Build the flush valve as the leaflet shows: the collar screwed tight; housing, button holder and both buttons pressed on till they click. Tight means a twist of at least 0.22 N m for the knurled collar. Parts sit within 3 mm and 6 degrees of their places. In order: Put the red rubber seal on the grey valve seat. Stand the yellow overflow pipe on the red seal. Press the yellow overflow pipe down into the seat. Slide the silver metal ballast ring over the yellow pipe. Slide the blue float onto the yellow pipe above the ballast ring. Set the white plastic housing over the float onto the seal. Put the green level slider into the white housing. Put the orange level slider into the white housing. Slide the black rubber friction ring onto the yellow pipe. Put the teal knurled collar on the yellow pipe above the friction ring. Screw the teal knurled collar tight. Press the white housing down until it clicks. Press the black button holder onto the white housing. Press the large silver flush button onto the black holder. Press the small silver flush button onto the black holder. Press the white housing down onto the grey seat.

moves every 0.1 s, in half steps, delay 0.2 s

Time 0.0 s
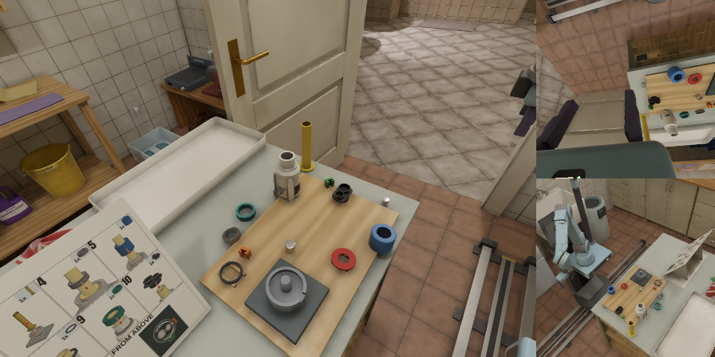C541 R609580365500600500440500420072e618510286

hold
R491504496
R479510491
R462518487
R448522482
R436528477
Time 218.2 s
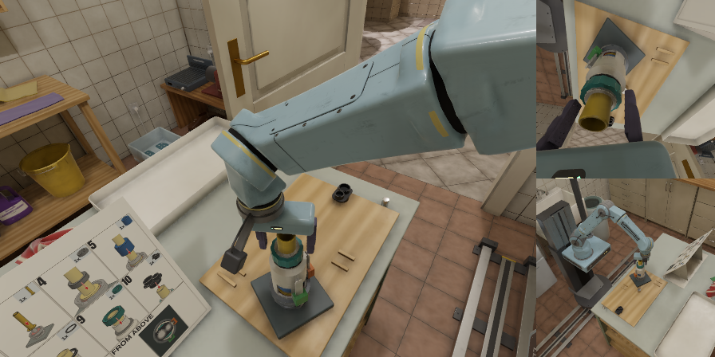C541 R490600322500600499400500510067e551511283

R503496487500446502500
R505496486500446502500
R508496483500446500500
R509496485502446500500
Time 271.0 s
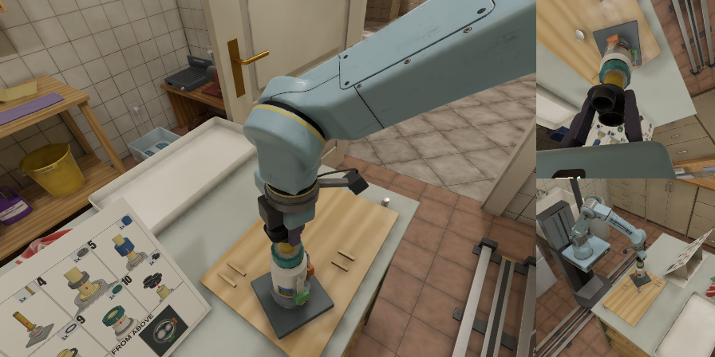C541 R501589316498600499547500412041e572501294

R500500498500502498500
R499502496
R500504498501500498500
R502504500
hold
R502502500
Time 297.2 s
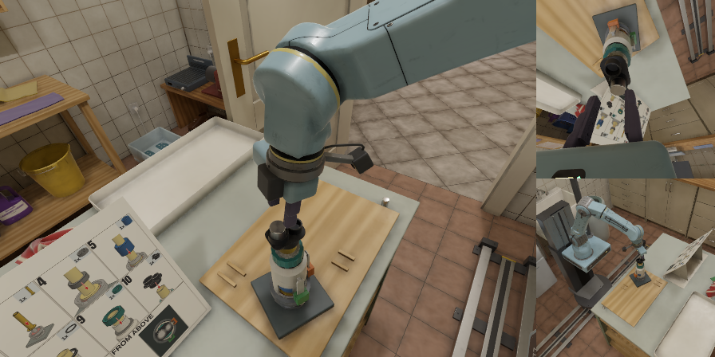C541 R500578317487599494548501412037e578498294

R560508551500492500500
R559510553500492500500
R556512556500492500500
R553514555500492500500
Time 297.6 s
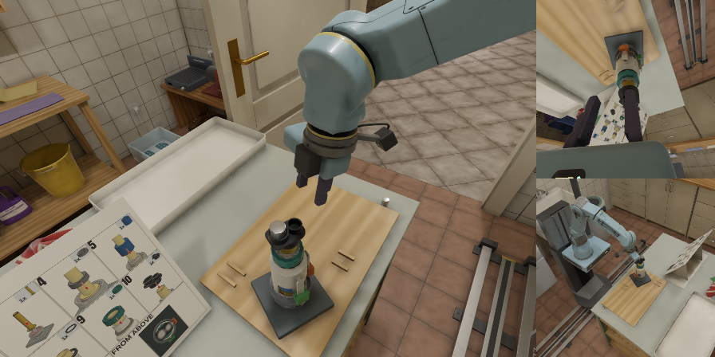C541 R512579327488599493553500415037e585496297

R552520551500494500500
R549532545500494500500
R548542543500494500500
R550546541500494500500
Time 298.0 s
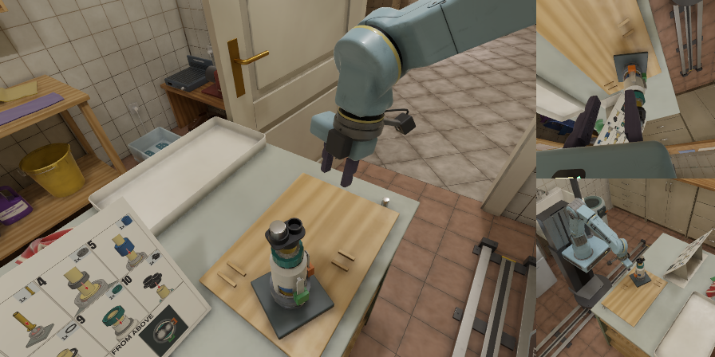C541 R524582339489599492557500418037e590496301

R550546543500494500500
R547546546500496500500
R545546546500496500500
R546544544500494500500
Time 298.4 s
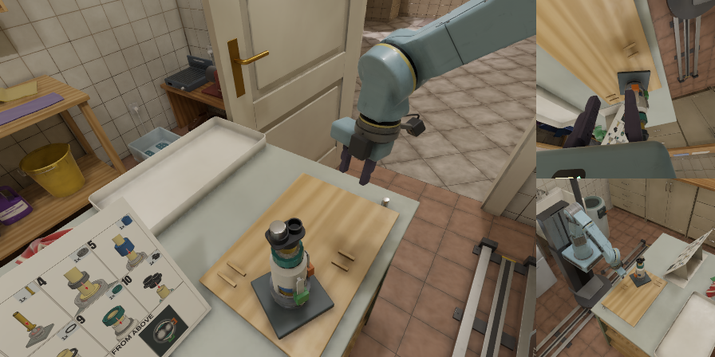C541 R536592350489599491562500421037e593498308

R548544543500494500500
R548546543500494500500
R546546544502494500500
R546548542502494500500
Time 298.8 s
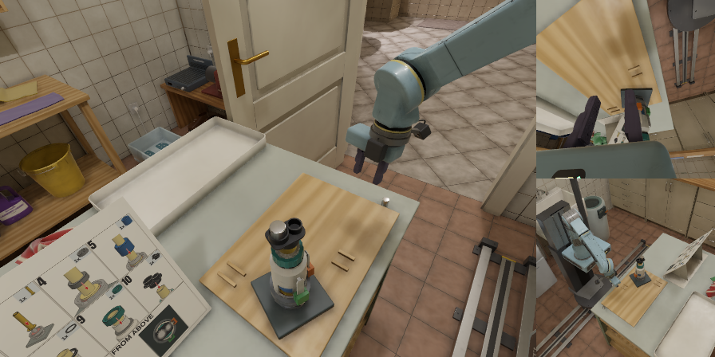C541 R546602360489599491565500424037e596503317

R548550543500494500500
R549548545500496500500
R546548544500496500500
R545550540500494500500
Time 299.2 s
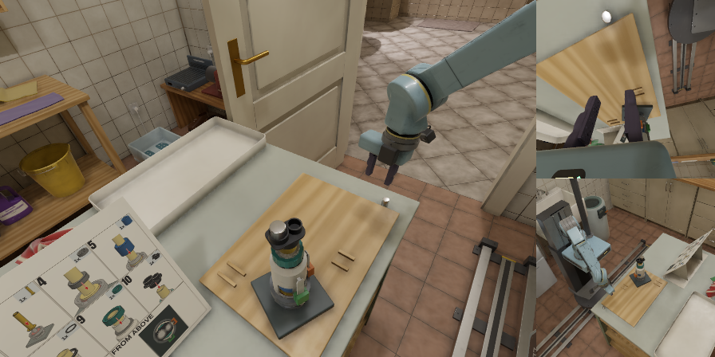C541 R557613369490599490568500427037e599509326

R536552534
R525558525500498500500
R512556515
R507550511
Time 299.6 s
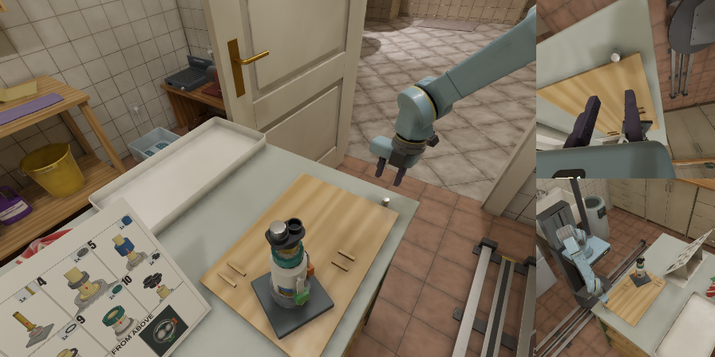C541 R566624378490599490570500429037e603516335

R505540505
R504530501
R504520501
hold
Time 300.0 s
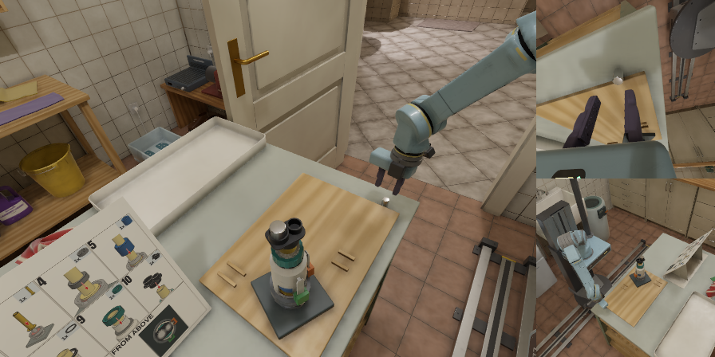C541 R568635381490599490571500429037e603523341

hold
hold
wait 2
R498506500500500500493
R496514499
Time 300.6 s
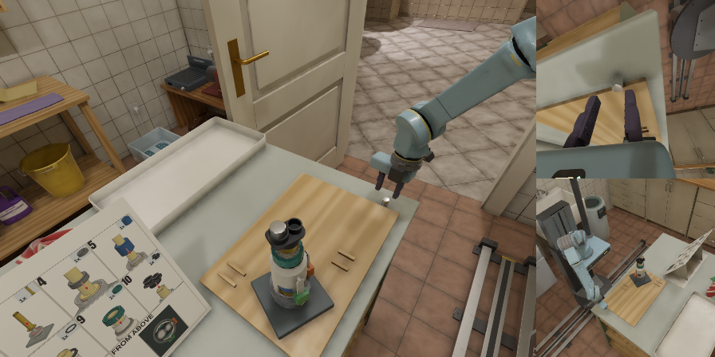C541 R569637381490599490571500429037e603525342

R495520497
R497520497
R500518498502500500500
R500516498
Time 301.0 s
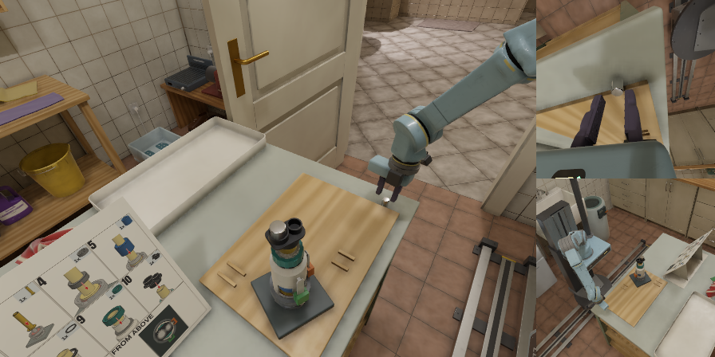C541 R568640381490599490571500429030e602526343

R498514499
R498510500
R498504500
hold
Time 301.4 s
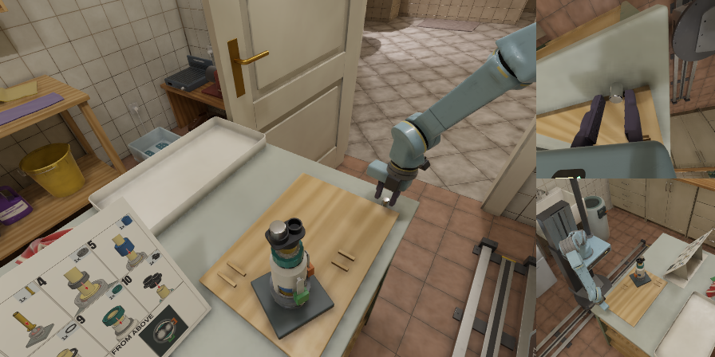C541 R567644380490599490571500429030e601528345

R500500500
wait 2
R499500502500500498470
R499498504498500499500
R499498504
hold
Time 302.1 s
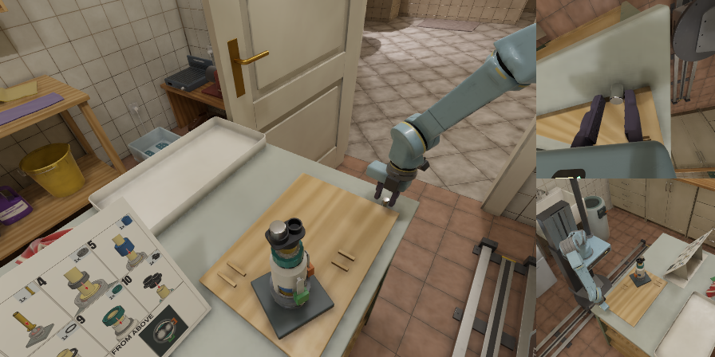C541 R567644381491599490571500429029e601529345

R498500500
hold
hold
hold
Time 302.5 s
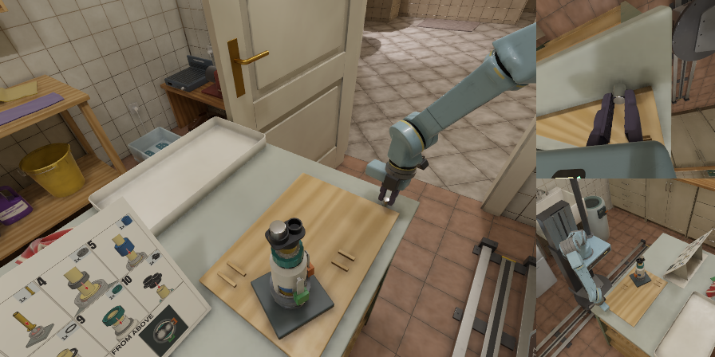C541 R567644381491599490571499429016e601529345

hold
R500486500
R500470500
R497456497
R492450492
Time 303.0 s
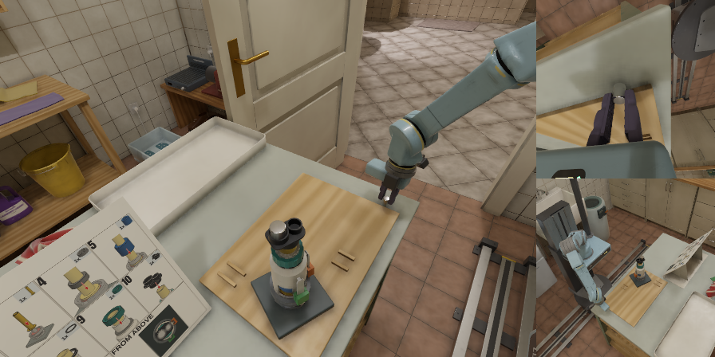C541 R567643381491599489571499429016e601529345

R479446481500502500500
R467448469500506500500
R460448463500506500500
R459446459500506500500
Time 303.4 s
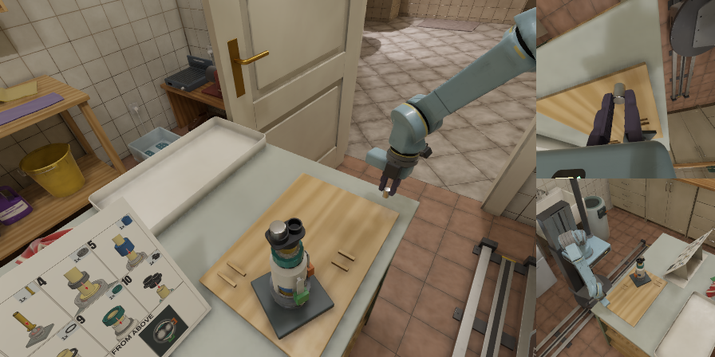C541 R564631378491599490570499428016e601521339

R458444455500506500500
R458446457500506500500
R458444457500506500500
R461446458500506500500
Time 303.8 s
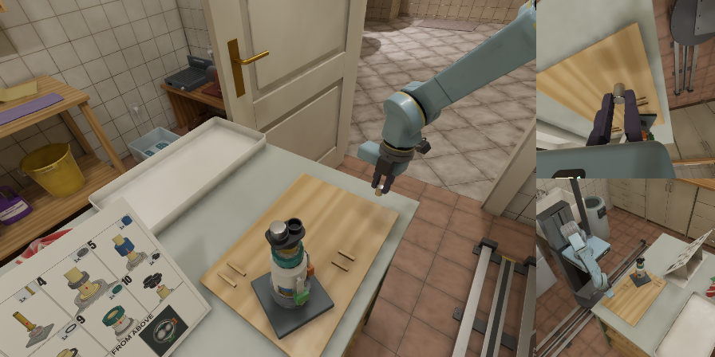C541 R556621370490599491567500426016e597513330

R461446458498506500500
R459444459498506500500
R461444458500506500500
R460446457500506500500
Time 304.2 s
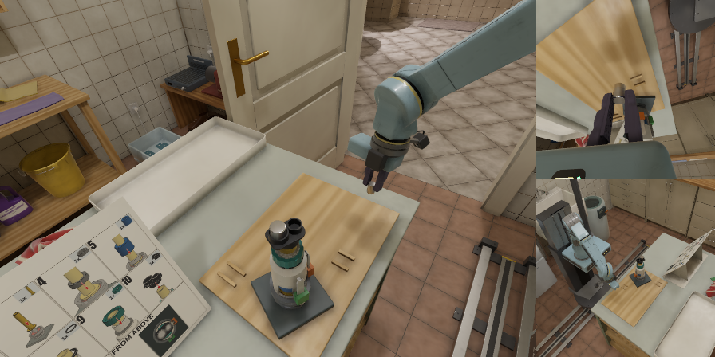C541 R547608361490599491563500423016e595505320

R458450457500506500500
R457454461500506500500
R455458460500506500500
R452460457500506500500
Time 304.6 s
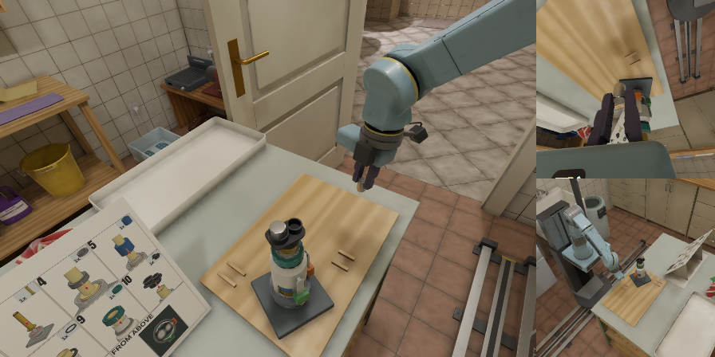C541 R537595350489599492559500419016e593500310

R449462455500506500500
R447464456500506500500
R443464453500506500500
R445464452500506500500
